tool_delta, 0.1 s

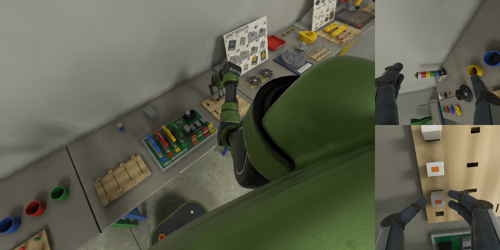R 177 754 702, 2 100 -3, 61 -4 -79, 40, tips 0 -29 145, 12 28 147, -12 28 147. L -705 541 -21, -89 37 26, 35 93 -10, 126, tips 0 75 145, 12 -74 147, -12 -74 147. Base. Head -37 57. Camera 807, 0 84 54, 100 0 0

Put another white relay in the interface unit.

R499500507500501500501t500500500i500499500m500500500 L500500500500500500500 B500500500 E501500
